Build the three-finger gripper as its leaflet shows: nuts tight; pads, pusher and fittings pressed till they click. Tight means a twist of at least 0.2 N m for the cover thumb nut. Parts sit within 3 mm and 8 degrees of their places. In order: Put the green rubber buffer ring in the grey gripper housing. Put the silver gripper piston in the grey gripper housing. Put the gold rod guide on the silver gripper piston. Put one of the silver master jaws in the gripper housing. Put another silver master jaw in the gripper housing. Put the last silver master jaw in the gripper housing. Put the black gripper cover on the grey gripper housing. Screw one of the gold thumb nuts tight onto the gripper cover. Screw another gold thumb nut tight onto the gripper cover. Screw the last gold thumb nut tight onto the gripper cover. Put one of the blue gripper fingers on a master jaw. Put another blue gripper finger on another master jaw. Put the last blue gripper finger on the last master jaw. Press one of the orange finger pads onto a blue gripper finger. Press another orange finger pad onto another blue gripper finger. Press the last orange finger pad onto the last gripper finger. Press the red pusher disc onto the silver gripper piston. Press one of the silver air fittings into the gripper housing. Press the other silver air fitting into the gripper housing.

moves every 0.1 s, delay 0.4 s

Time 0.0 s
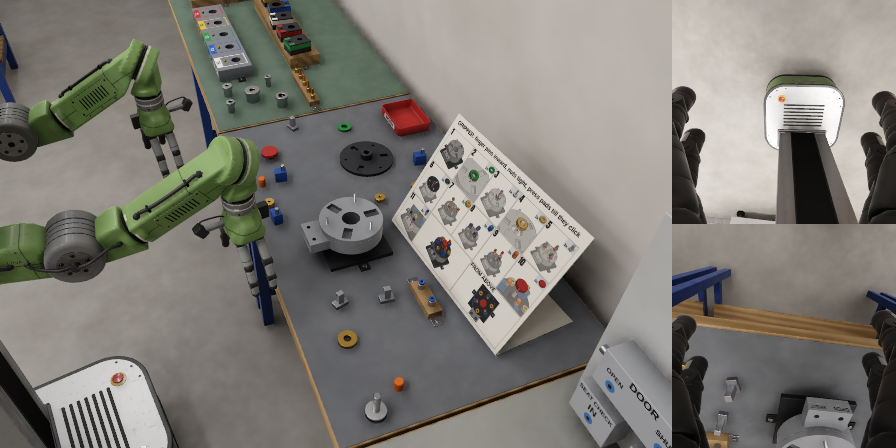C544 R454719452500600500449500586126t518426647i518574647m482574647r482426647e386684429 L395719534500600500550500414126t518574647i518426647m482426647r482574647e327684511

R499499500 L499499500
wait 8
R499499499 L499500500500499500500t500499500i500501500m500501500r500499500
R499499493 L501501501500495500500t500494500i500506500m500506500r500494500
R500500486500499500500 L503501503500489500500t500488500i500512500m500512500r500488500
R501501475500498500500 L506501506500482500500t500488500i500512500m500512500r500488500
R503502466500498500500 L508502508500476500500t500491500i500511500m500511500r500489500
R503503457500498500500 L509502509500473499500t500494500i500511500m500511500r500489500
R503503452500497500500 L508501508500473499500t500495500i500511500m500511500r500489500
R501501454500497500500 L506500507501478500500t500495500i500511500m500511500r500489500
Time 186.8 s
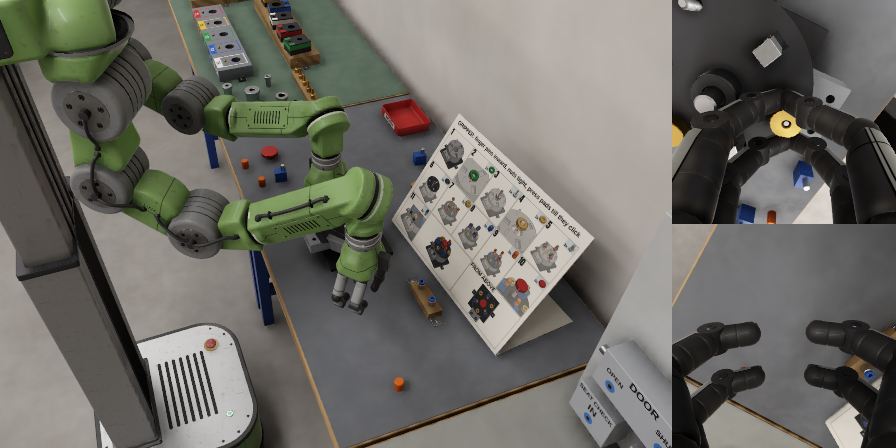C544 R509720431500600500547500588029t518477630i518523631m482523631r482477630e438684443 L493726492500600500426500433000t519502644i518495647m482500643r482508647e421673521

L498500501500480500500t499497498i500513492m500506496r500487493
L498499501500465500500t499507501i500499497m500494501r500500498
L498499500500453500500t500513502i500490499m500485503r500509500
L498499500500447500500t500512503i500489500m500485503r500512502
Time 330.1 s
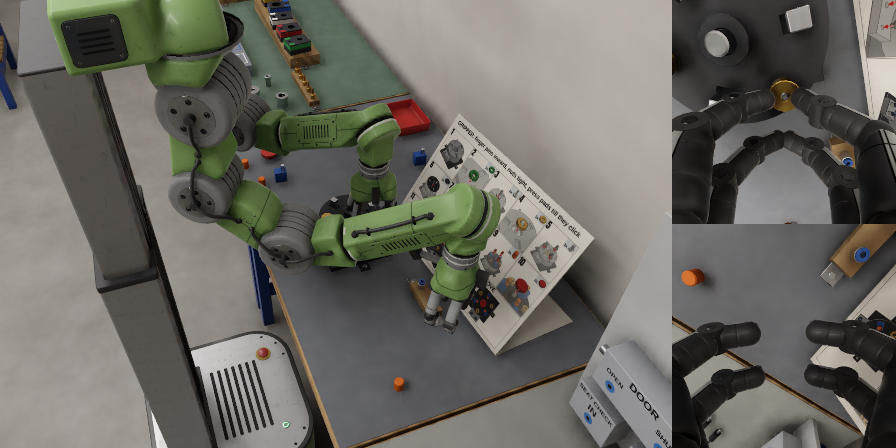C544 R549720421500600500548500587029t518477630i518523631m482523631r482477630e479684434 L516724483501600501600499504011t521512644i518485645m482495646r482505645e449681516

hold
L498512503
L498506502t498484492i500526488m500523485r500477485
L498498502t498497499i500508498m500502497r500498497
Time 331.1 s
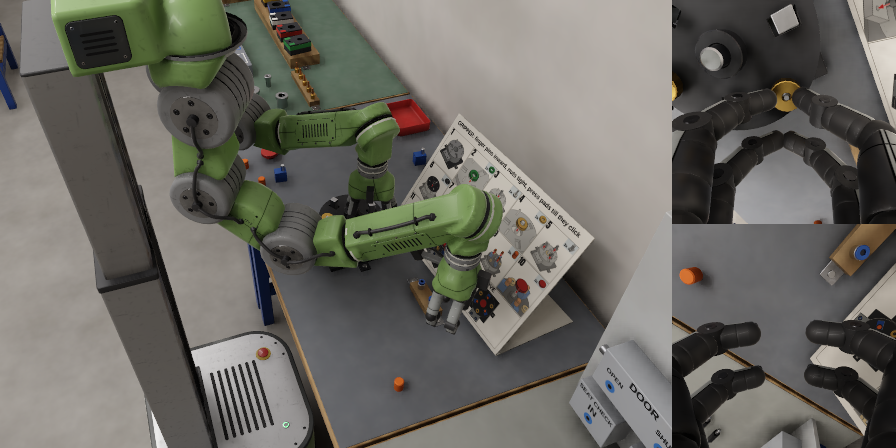C544 R550720421500600500548500587029t518477630i518523631m482523631r482477630e479684434 L516723483500600501599500488009t520513645i518488644m482493645r482507645e448680516

hold
hold
hold
hold
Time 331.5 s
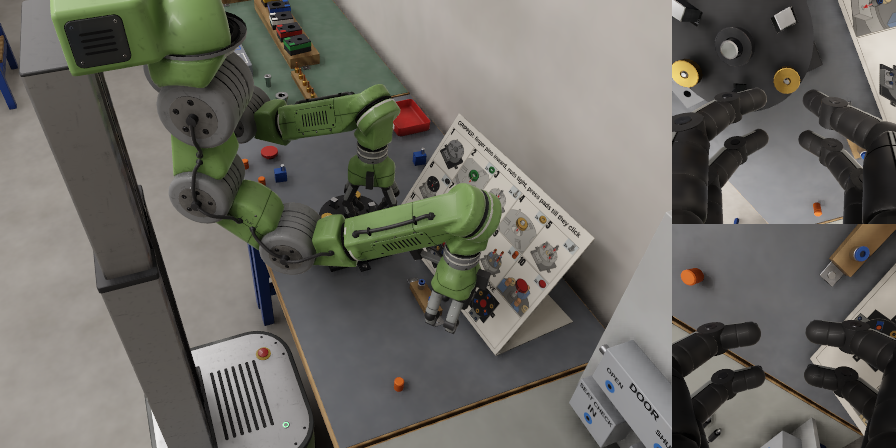C544 R549720421500600500548500587029t518477630i518523631m482523631r482477630e479684434 L515715483500600500599500488027t518521647i518479646m482480647r482521647e449675516

hold
L498500500
L498500500
hold
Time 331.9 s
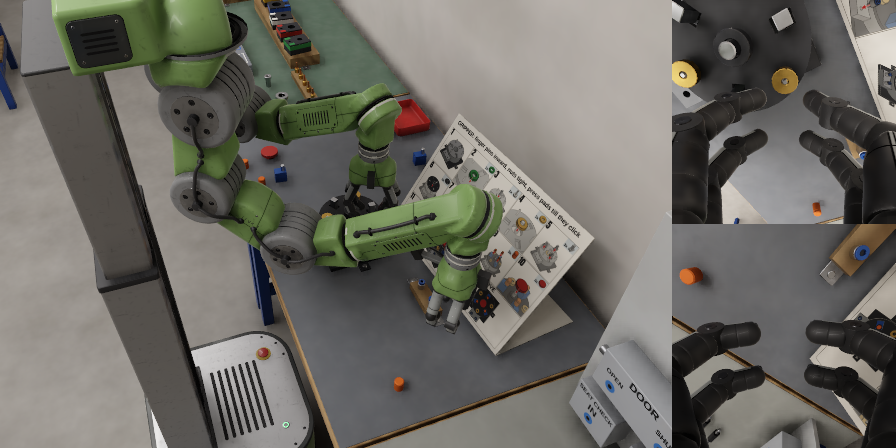C544 R550720421500600500548500587029t518477630i518523631m482523631r482477630e479684434 L516715483500600500599500488027t518521647i518479646m482479647r482521647e449675516

hold
Lt500502501i500498501m500497501r500503501
Lt500515504i500485504m500485504r500515504
Lt500531504i500466504m500466504r500534504
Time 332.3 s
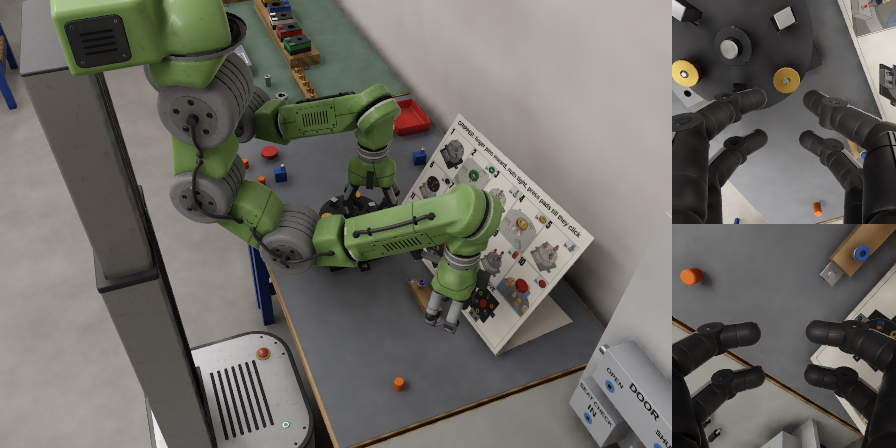C544 R550720421500600500548500587029t518477630i518523631m482523631r482477630e479684434 L515715483500600500599500488027t518521647i518479646m482479647r482521647e449675516

Lt501541501i500455500m500454500r500545500
Lt501536497i500460496m500460496r500540496
Lt500523496
Lt500513496
hold
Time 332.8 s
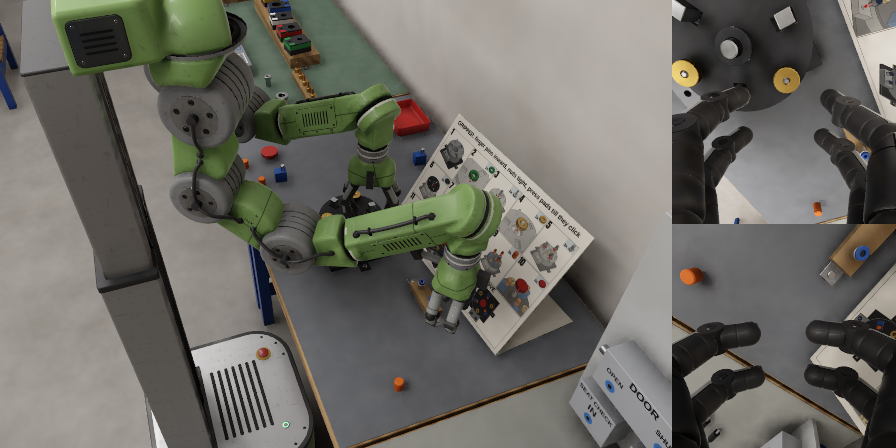C544 R550720421500600500548500587029t518477630i518523631m482523631r482477630e479684434 L515715483500600500599500487054t518535651i518466650m482466651r482534650e449675516

hold
Lt500501500
L498500504t500488500i500506500m500505500r500495500
L497500511500499500500t500486500i500511500m500511500r500489500
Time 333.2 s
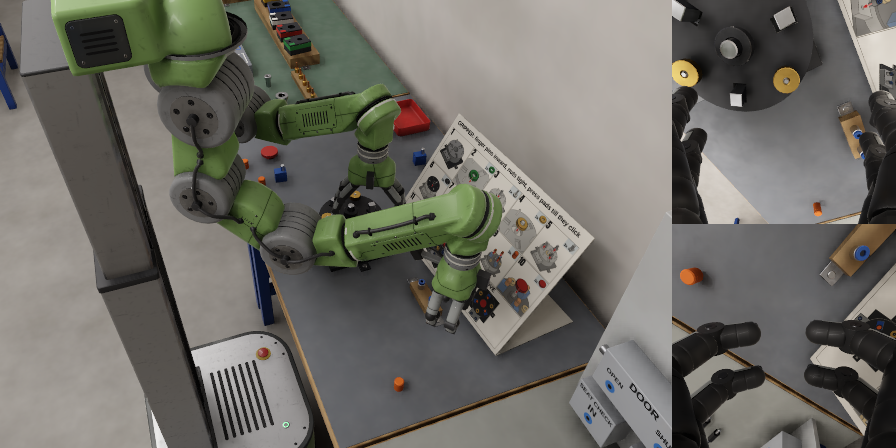C544 R550720421500600500548500587029t518477630i518523631m482523631r482477630e479684434 L515715483500600500599500488126t518573647i518427647m482427647r482573647e449675516

Re501501500 L495499520500498500500i500512500m500511500r500488500e491496510
L494498530500497500500t500493500i500511500m500510500r500489500
L494499540500496500500t500494500i500511499m500510499r500489499
L496500548500495500500t500495500i500511500m500511500r500489500
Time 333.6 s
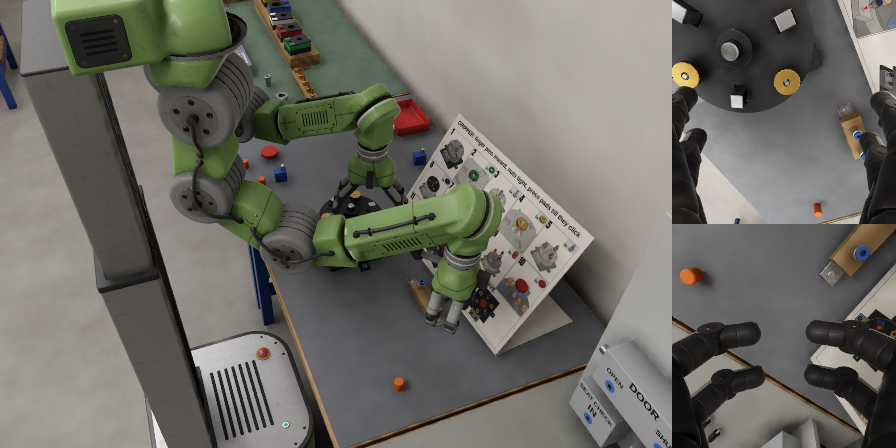C544 R550720421500600500548500587029t518477630i518523631m482523631r482477630e479684434 L515715484500600500599500488124t518569647i518429647m482429647r482571647e449675516

L500500553500494500500t500495500i500512500m500511500r500489500
L503503556501494500500t500494500i500513497m500512499r500488498
L508507554501494500500t500493500i500512493m500511495r500488494
L512508551501495500500t500492500i500512488m500512491r500488490
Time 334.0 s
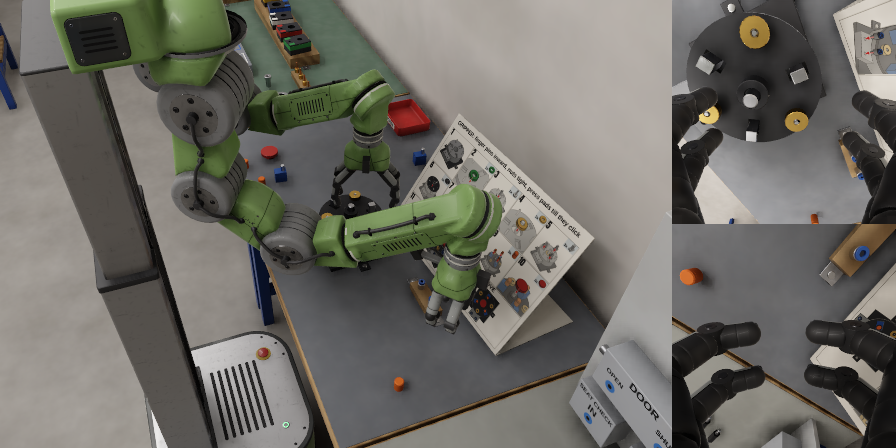C544 R550720421500600500548500587029t518477630i518523631m482523631r482477630e479684434 L513715497500600499600500492097t518557647i518444647m482443647r482556647e444675522

L518510547501495500500t500492499i500512487m500513485r500487486
L525513545501494500500t500491495i500511490m500512488r500489489e522499512
L531515543501494500500t500491492i500511495m500511493r500490494e528498512
L533516540501494499500t500491489i500510499m500510498r500490498e530498512
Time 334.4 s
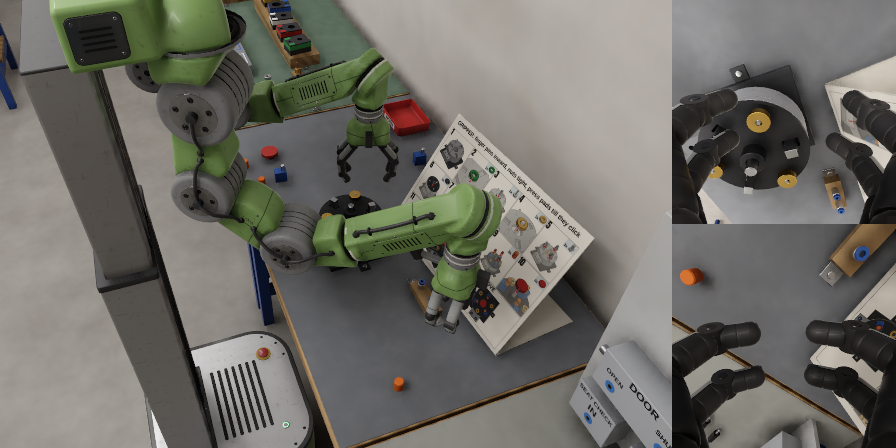C544 R550720421500600500548500587029t518477630i518523631m482523631r482477630e479684434 L515716519500600499600500501075t518550647i518460642m482457644r482541643e441676528

L534516538501495499500t500489488i500505499m500506499r500494499
L534515536500495499500t500490492i500505500m500506500r500494500
L535515536500495498500t500491496i500504500m500505500r500495500
L536516535501494498500t500492499m500504500r500496500
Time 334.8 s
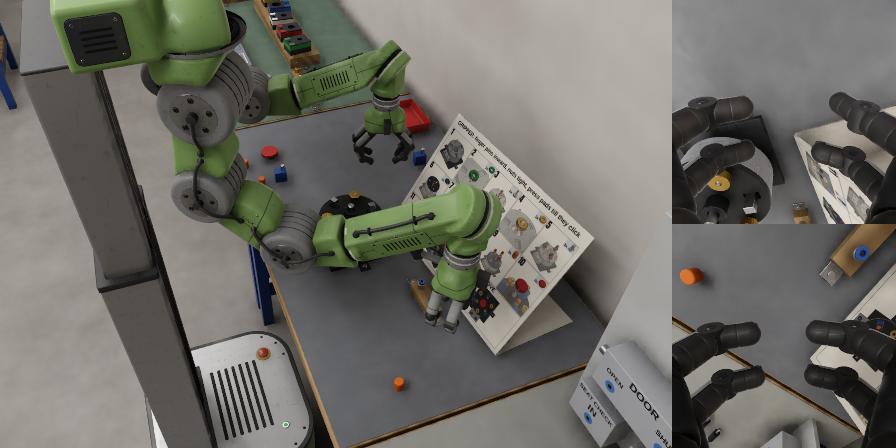C544 R550720421500600500548500587029t518477630i518523631m482523631r482477630e479684434 L526722538499600499600501509050t518539641i518473631m482472631r482528631e449675533

L534515533501495498500t500493500
L529512529501495498500
L522509523t500496500
L516506517500497498500t500499498i500504498m500504498r500496498
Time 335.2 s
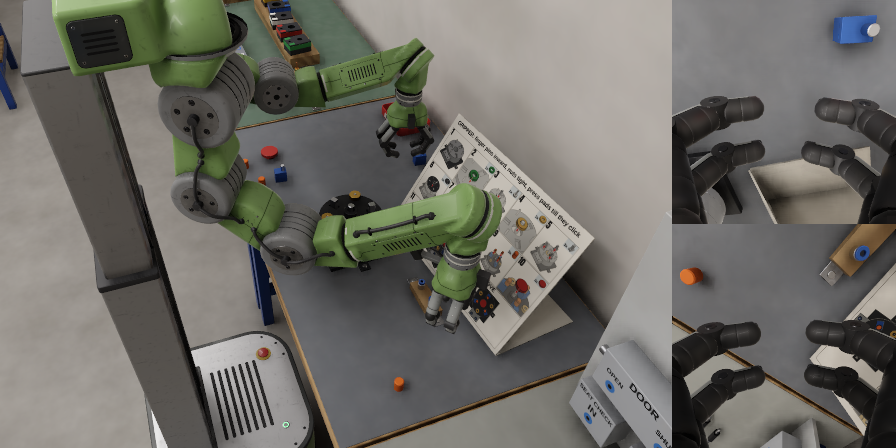C544 R550720421500600500548500588029t518477630i518523631m482523631r482477630e479685434 L540729553499600499599501516031t518527631i518479631m482479631r482521631e463673539

L510503510t500499500i500500499m500501500r500500499
L504500504t500499500r500501500
Li500498501m500498501r500502501
Lm500499500
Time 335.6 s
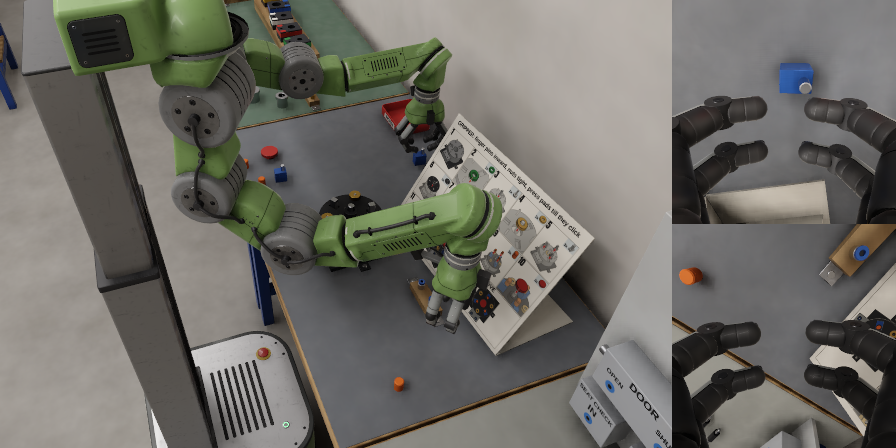C544 R550720421500600500548500587029t518477630i518523631m482523631r482477630e479685434 L551734564499600499598501522024t518521631i518481631m482480631r482519631e476668546

hold
hold
hold
L500499500
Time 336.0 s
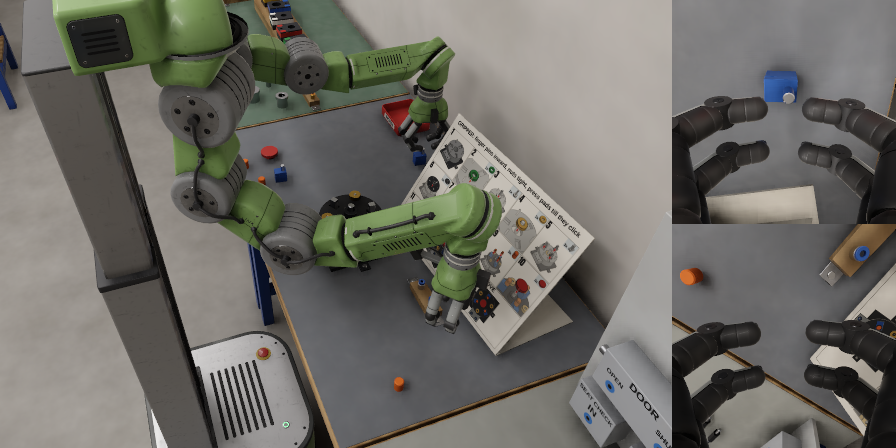C544 R550720421500600500548500587029t518477630i518523631m482523631r482477630e479685434 L554735566500600499597500523022t518519631i518481630m482482631r482519630e478666548

hold
hold
hold
L500503498500501500500
L501508497500502500500
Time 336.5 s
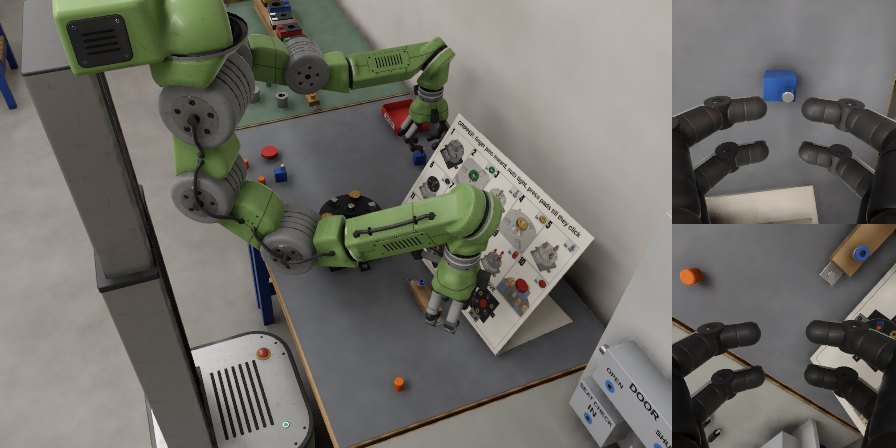C544 R550720421500600500548500587029t518477630i518523631m482523631r482477630e479685434 L554735566500600499597500523022t518519631i518481631m482481631r482519631e479666548

L501514497
L500516499500501500500
L500515500
L500510500
L499505500
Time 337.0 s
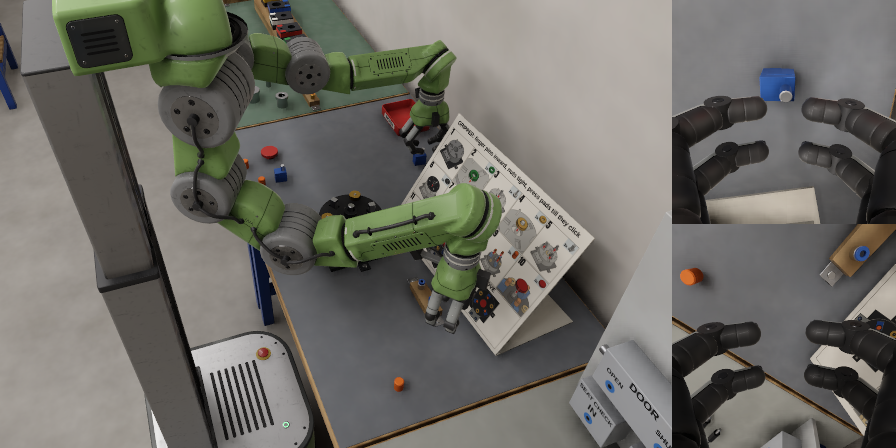C544 R550720421500600500548500587029t518477630i518523631m482523631r482477630e479685434 L555738565500600499598500522022t518519631i518481631m482481631r482519631e479666547

hold
hold
hold
hold
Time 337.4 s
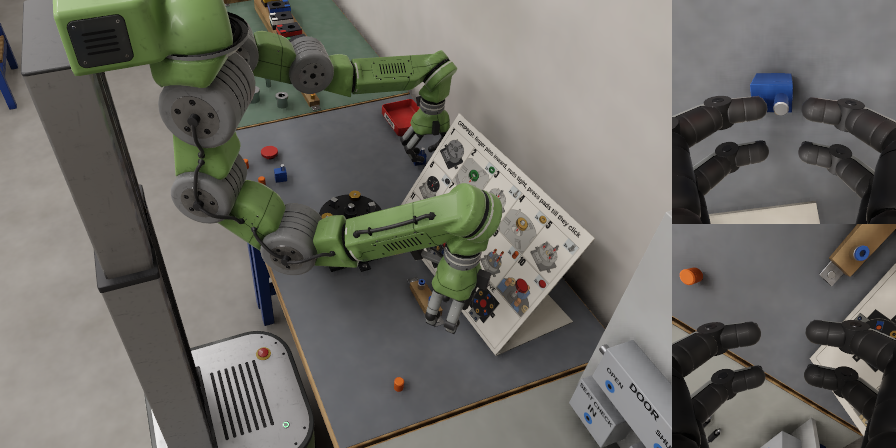C544 R550720421500600500548500587029t518477630i518523631m482523631r482477630e479685434 L555743565500600499598500521022t518519631i518481631m482481631r482519631e481665548

L498500501
L497500502
hold
hold
hold
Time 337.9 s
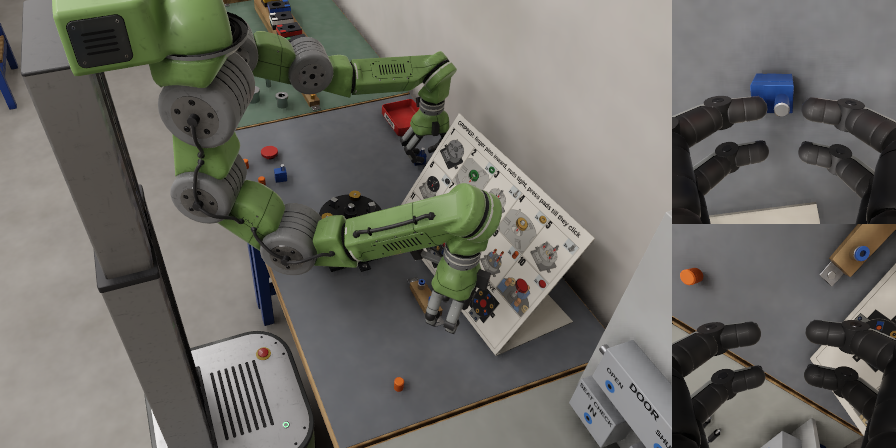C544 R550720421500600500548500587029t518477630i518523631m482523631r482477630e479685434 L555744565500600499598500521022t518519631i518481631m482481631r482519631e481666547

L498499500
Lt500497500i500503500m500503500r500497500
Lt500495500i500505500m500505500r500495500
Lt500495500i500505500
Lt500496500i500505500m500505500r500495500
Lt500497500i500505500m500505500r500495500
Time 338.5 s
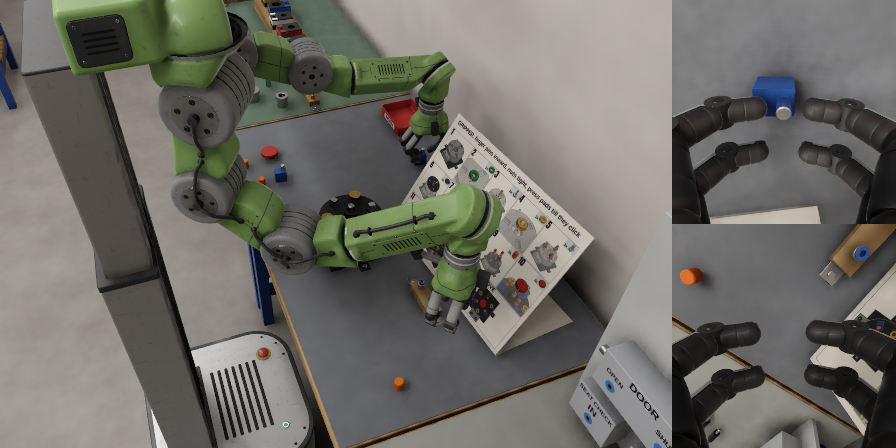C544 R550720421500600500548500587029t518477630i518523631m482523631r482477630e479685434 L555744566500600499598500521022t518519631i518481631m482481631r482519631e481666548

Lt500497500i500505500m500505500r500495500
Lt500497500i500505500m500505500r500495500
Lt500501500i500500499m500505500r500495500
Li500500499m500505500r500495500
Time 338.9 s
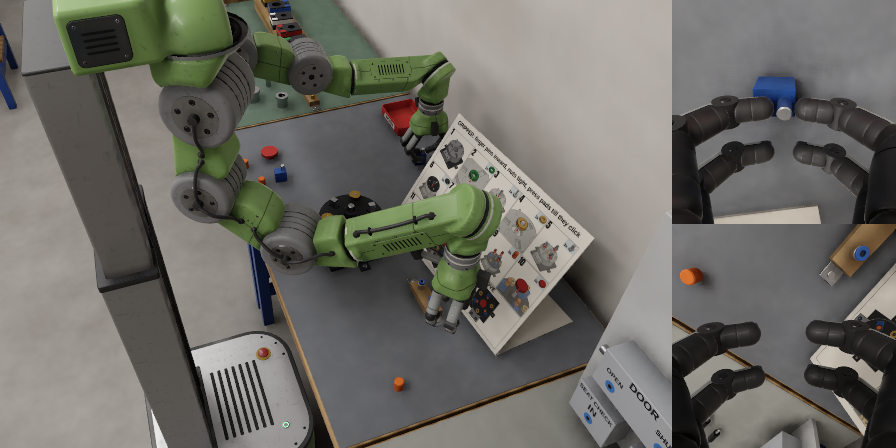C544 R550720421500600500548500587029t518477630i518523631m482523631r482477630e479685434 L555744566500600499598500521012t518514631i518486631m482486631r482515631e481666548

Lt500500499i500502499m500502500r500497500
Lt500494497i500509496m500506496r500494496
Lt500489493i500516490m500513490r500487490
Lt500486491i500520486m500518486r500482486
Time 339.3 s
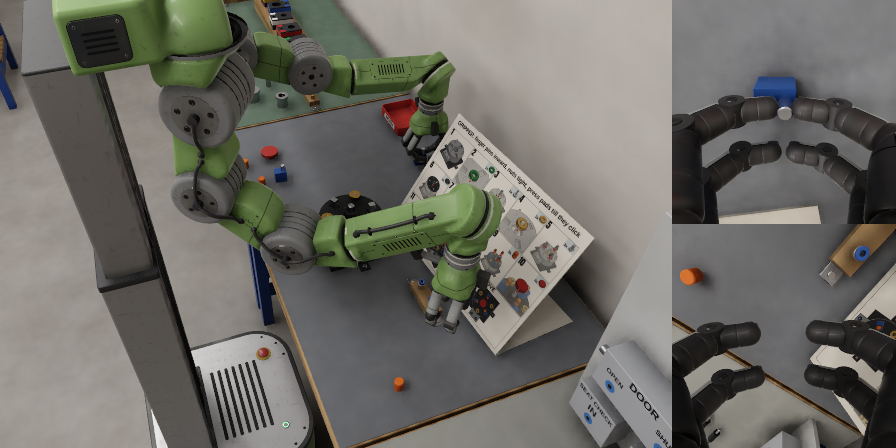C544 R550720421500600500548500587029t518477630i518523631m482523631r482477630e479685434 L555744566500600499598500521007t518512631i518489631m482492631r482509631e481666548

Lr500483488
Lt500487492i500520487
L498498500
hold
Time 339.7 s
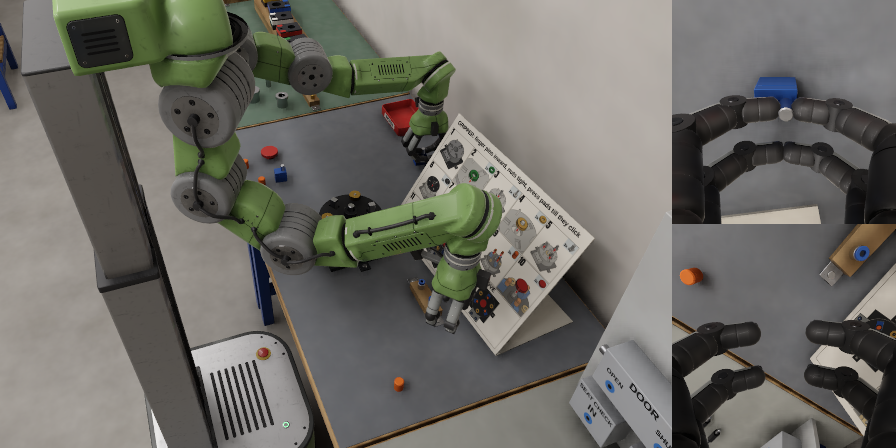C544 R550720421500600500548500587029t518477630i518523631m482523631r482477630e479685434 L555744566500600499598500521005t518511630i518490630m482494630r482506630e481666548

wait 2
L498494500
L498488499
L496482494501497500500
L493478488501494500500
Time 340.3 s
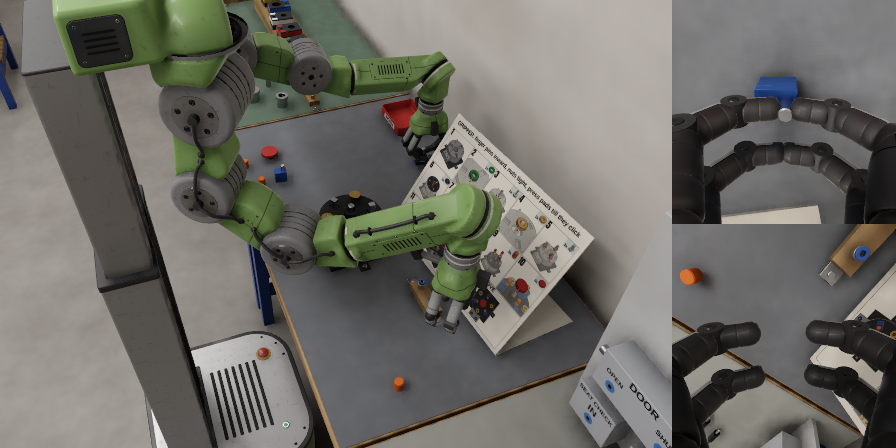C544 R550720421500600500548500587029t518477630i518523631m482523631r482477630e479685434 L555744566500600499598500521005t518511630i518490630m482494629r482506629e480666548

L490474478500491500500
L487471469500488500500
L484470462500485501500
L482470459499484501500
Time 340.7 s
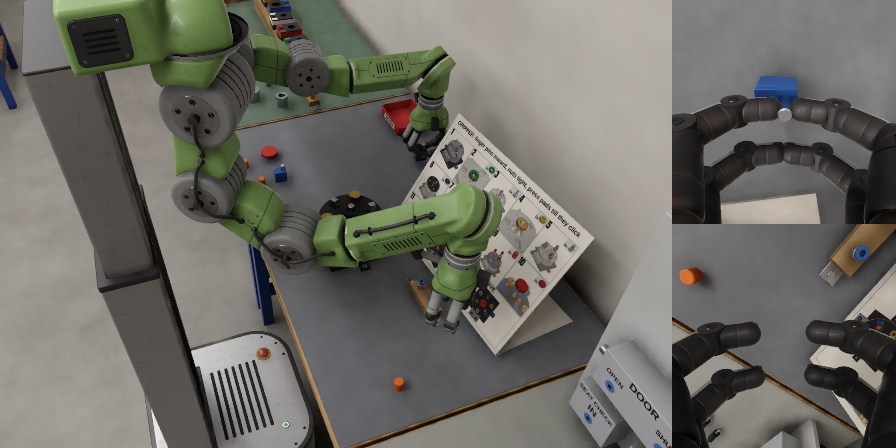C544 R550720421500600500548500587029t518477630i518523631m482523631r482477630e479685434 L554739564500600500597500524005t518511630i518490630m482494629r482506629e479667547

L482472458499483501500
L482474458500483501500
L480477456500483501500
L477479455499482501500
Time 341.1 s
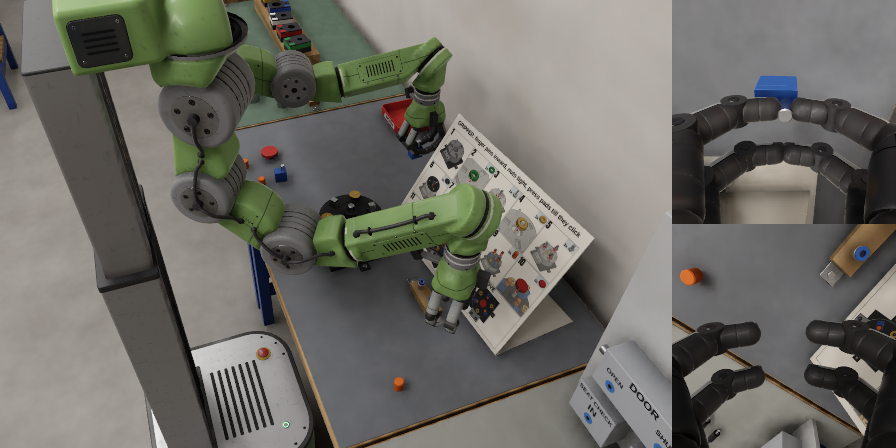C544 R550720421500600500548500587029t518477630i518523631m482523631r482477630e479685434 L549727551501600500591499541005t518511630i518490630m482494629r482506629e473670541

L474482455499482501500
L473485457499482501500
L472490458499481501500
Re501501500 L471494459499481501500e482495487
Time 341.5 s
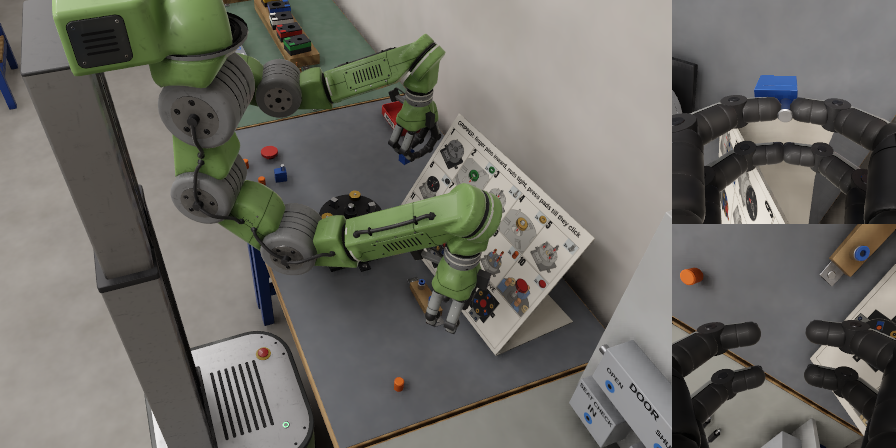C544 R550720421500600500548500587029t518477630i518523631m482523631r482477630e479685434 L543717535501600501581499559005t518511630i518490630m482494629r482506629e466671533

L469497459500481502500
L466497459500481501500
L465498460500481501500
L465498462499482501500
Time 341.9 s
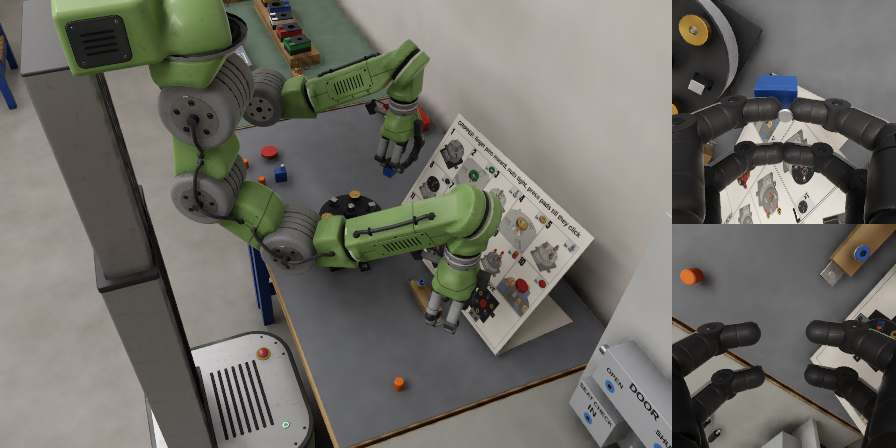C544 R550720421500600500548500587029t518477630i518523631m482523631r482477630e479685434 L531711515502600500559499580005t518511630i518490630m482494629r482506629e459672527

L469499466499484501500
L474499470499487501500
L482500478499490501500
L488500485500493501500
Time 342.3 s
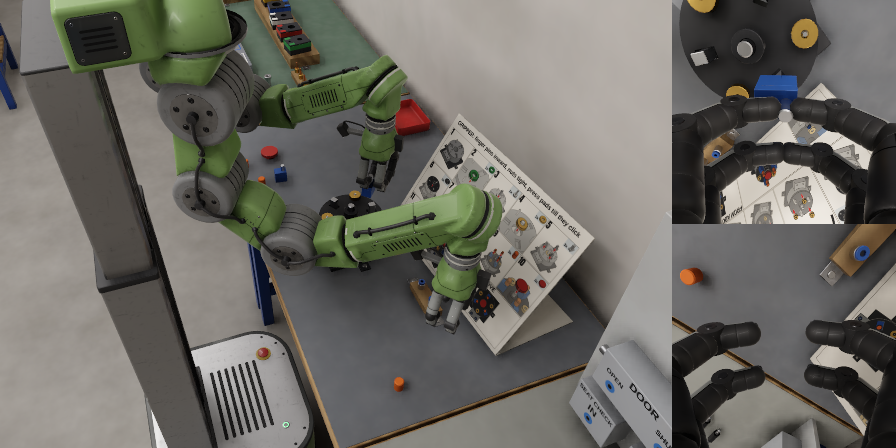C544 R550720421500600500548500587029t518477630i518523631m482523631r482477630e479685434 L518710498501600501536499593005t518511630i518490630m482494629r482506629e450673522

L493500493
hold
L498500500499500500500
hold
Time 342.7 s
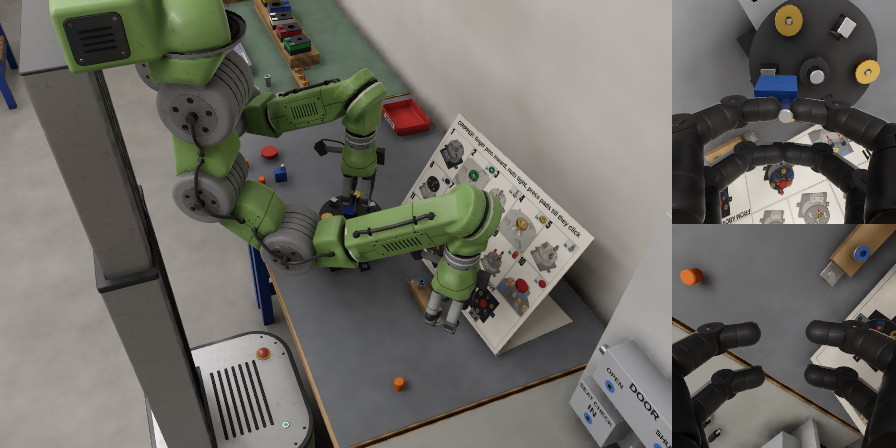C544 R550720421500600500548500587029t518477630i518523631m482523631r482477630e479685434 L509710487500600500519500598005t518511630i518490630m482494629r482506629e444675519

L499499501
hold
hold
L499500501
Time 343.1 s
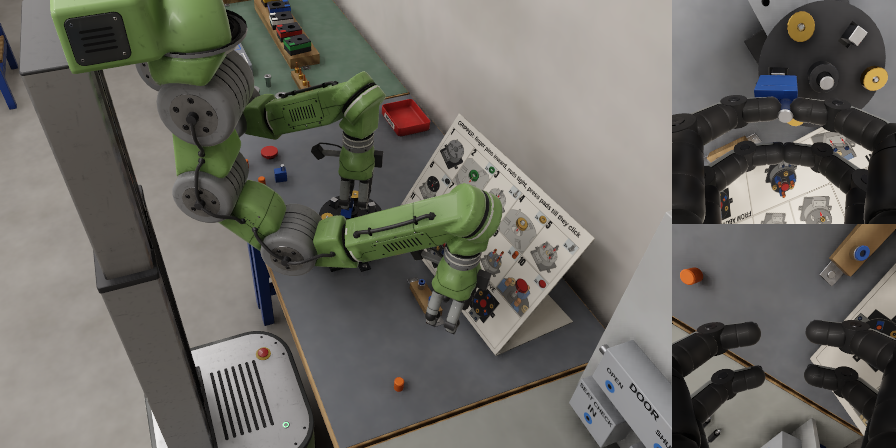C544 R550720421500600500548500587029t518477630i518523631m482523631r482477630e479685434 L508710485500600500517500599005t518511630i518490630m482494629r482506629e444675518

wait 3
L498501501499500498500
L498504500498500496500
L498509500498501495500e491513505
L498514501498501495500e489512506
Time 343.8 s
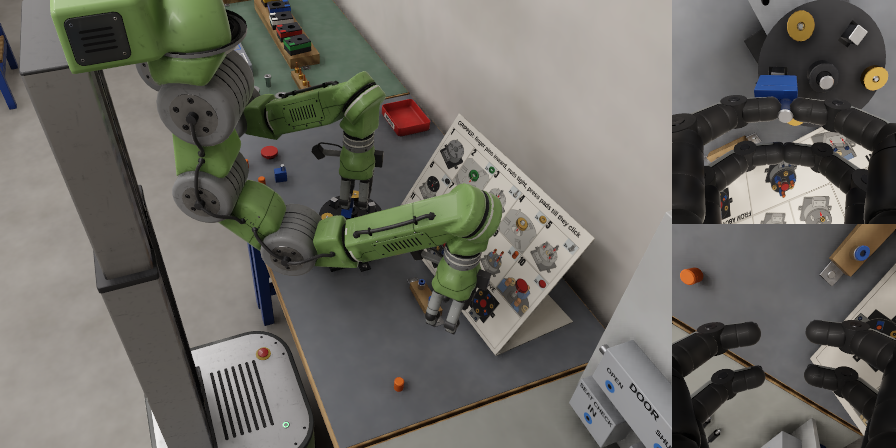C544 R550720421500600500548500587029t518477630i518523631m482523631r482477630e479685434 L508710485500600500517500599005t518511630i518490630m482494629r482506629e444675518

L498515501498500497500i500521486e491510505
L498513501e495508503
Re501499500 L499510500e497505502
L499510501
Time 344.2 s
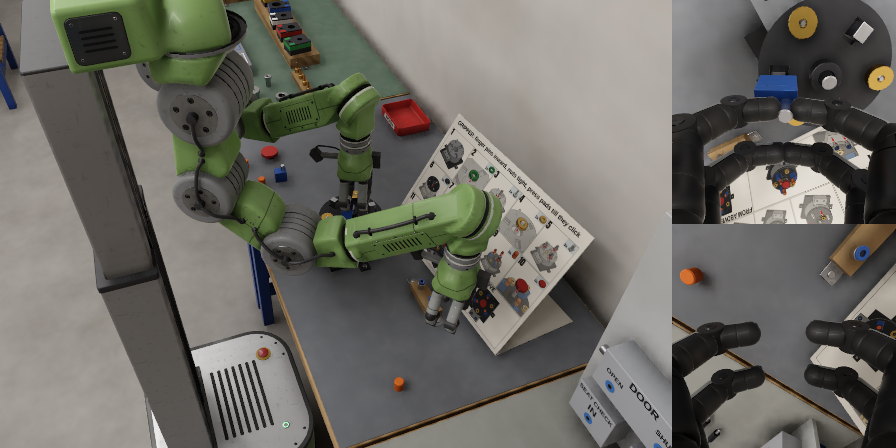C544 R550720421500600500548500587029t518477630i518523631m482523631r482477630e479685434 L508712485504600498518501598005t518511630i518490630m482494629r482506629e442679519

hold
L498502501
hold
hold
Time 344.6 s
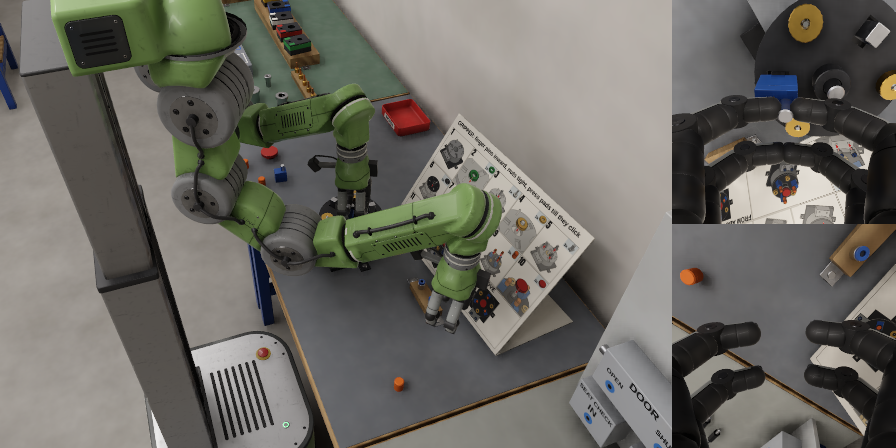C544 R550720421500600500548500587029t518477630i518523631m482523631r482477630e479685434 L508718485507600496518503598004t518511630i518490631m482494629r482506629e439682521

L499503500
L499506500
L498507500
L498506500
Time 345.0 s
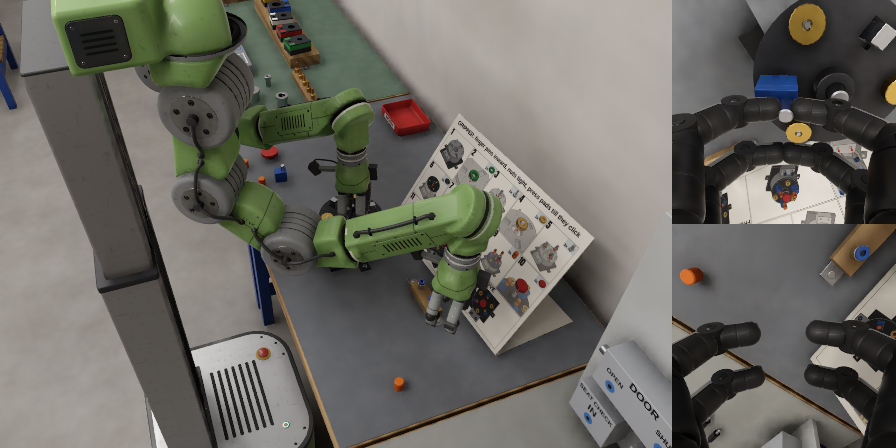C544 R550720421500600500548500587029t518477630i518523631m482523631r482477630e479685434 L508720485507600496518503598004t518511630i518490631m482494629r482506629e439683521

L499504500
L499501500
Lt500486491m500517489r500483489
hold
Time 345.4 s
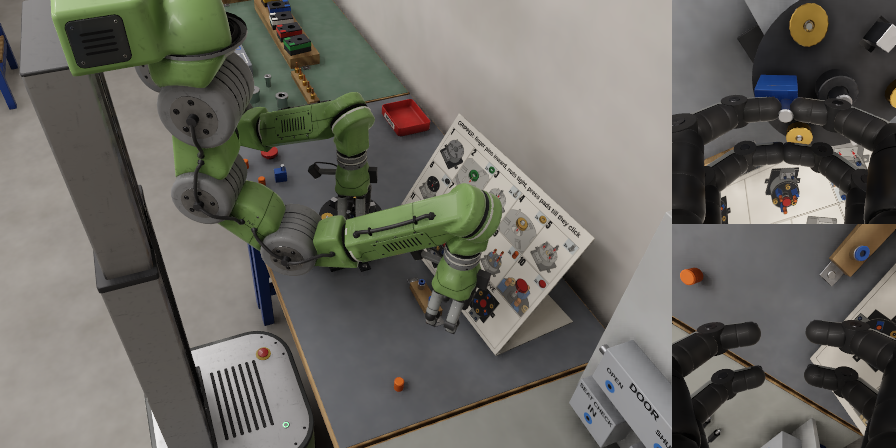C544 R550720421500600500548500587029t518477630i518523631m482523631r482477630e479685434 L508722485507600496518502598004t518511630i518490631m482494629r482506629e439684521

Lt500489493i500516490m500513492r500487492
Lt500496498i500506497m500505497r500495497
Lt500501500i500500501m500500499r500500499
Lt500502500i500499500m500499500r500501500
Lt500502500i500498500m500499499r500501499
Lt500502499i500498499m500498499r500502499
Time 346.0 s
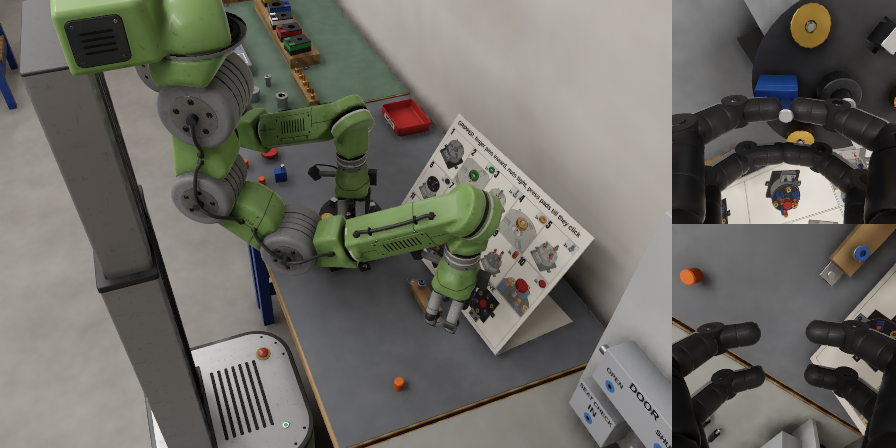C544 R550720421500600500548500587029t518477630i518523631m482523631r482477630e479685434 L508723485507600496518503598004t518511631i518491631m482495629r482505629e439684521

Lt500505500i500494500m500493500r500506500
Lt500508500i500492500m500490501r500509501
Lt500504500i500494500r500509501
Lm500494501r500506501
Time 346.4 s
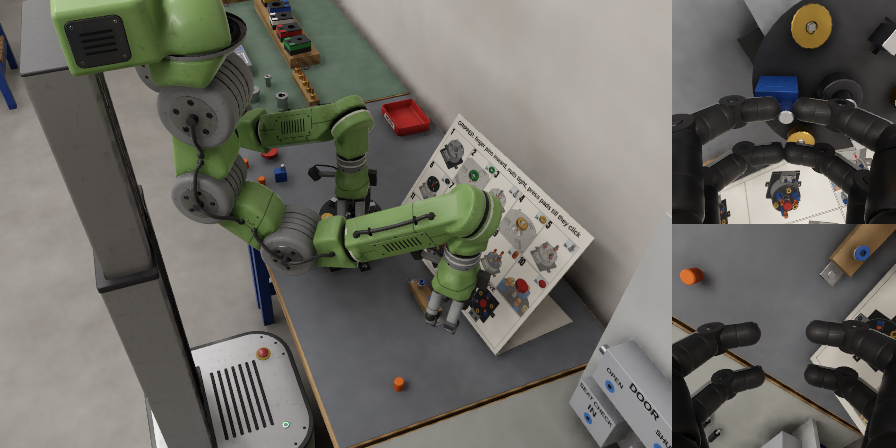C544 R550720421500600500548500587029t518477630i518523631m482523631r482477630e479685434 L508723485507600496518503598008t518513631i518489631m482493629r482507629e438684521

Lm500497501
Lt500499500
L499498501
L499492501502500503500
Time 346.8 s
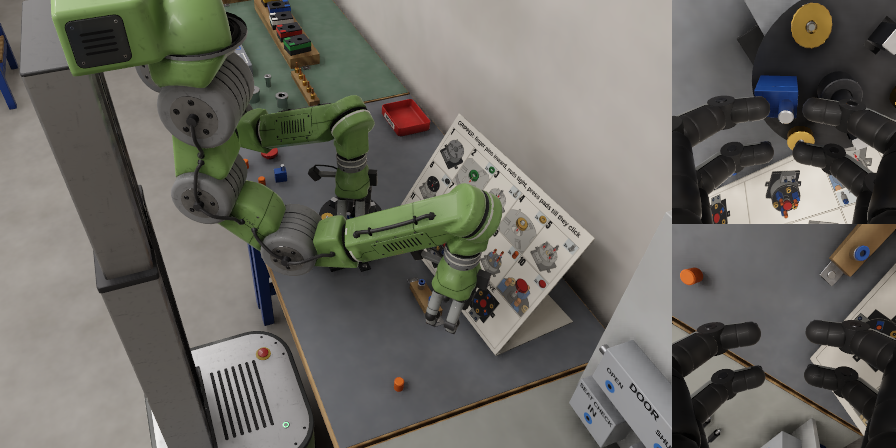C544 R550720421500600500548500587029t518477630i518523631m482523631r482477630e479685434 L508723485507600496518503598021t518519631i518482631m482484630r482516630e438684521

L500486503504500507500
L503485514503499506500
L505489529501497502500e501486508
L507496543500495500500
L509502551500494500500
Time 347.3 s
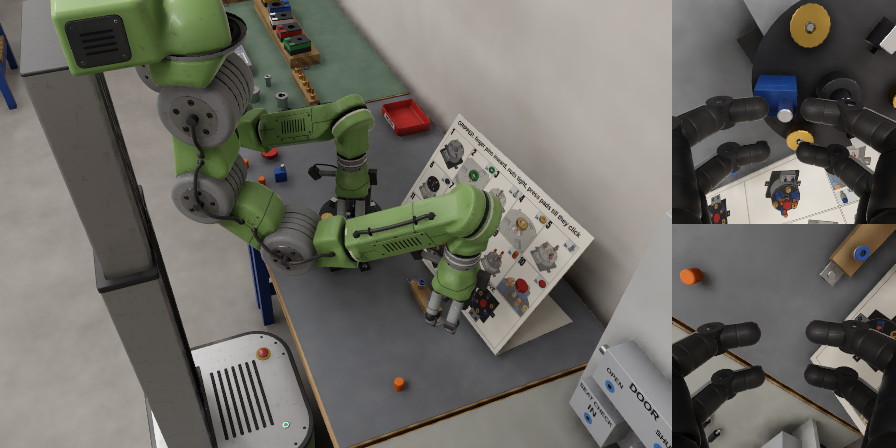C544 R550720421500600500548500587029t518477630i518523631m482523631r482477630e479685434 L508722485505600497518502598021t518518630i518482631m482482630r482517630e439683521

L509507554500494500500
L508508554501494500500
L507509554501494500500
L508509553501494500500
